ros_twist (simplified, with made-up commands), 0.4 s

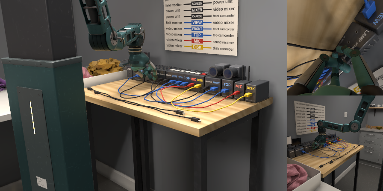R 523 42 41, 58 -15 -80, 77 -21 60, 21, tips 0 30 107, 11 6 154, -12 7 155. Base. Camera -724 -786 355, 79 55 -26, 56 -83 -5

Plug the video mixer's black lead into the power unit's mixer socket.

twist: {linear: {x: 0.013, y: -0.005, z: -0.002}, angular: {x: 0.00, y: 0.00, z: 0.00}}
gripper: {position: 0.006}
thumb: {thumb_x: 0.000, thumb_y: 0.000, thumb_z: 0.000}
index: {index_x: 0.000, index_y: 0.000, index_z: 0.000}
middle: {middle_x: 0.000, middle_y: 0.000, middle_z: 0.000}
cmd_vel: {linear: {x: 0.000, y: 0.000}, angular: {z: 0.000}}
